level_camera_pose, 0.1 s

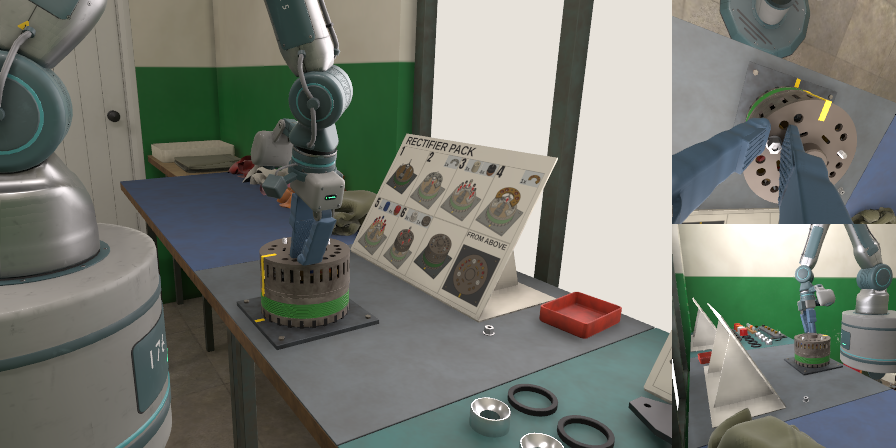R -53 268 791, -14 96 23, -48 -26 83, 16. Camera 399, 0 27 96, 100 0 0
R487567448486596523452474583016

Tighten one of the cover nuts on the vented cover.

R487567448486596522452474584026
